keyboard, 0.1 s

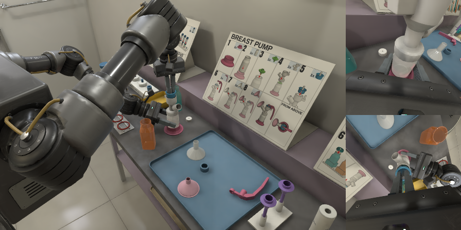R -39 503 864, 0 100 0, -96 0 -29, 8. L -34 660 863, 92 37 -14, -15 0 -99, 51. Base. Camera 710, -3 59 81, 100 6 0

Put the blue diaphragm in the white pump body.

R> d1 f2 x8 L> x5
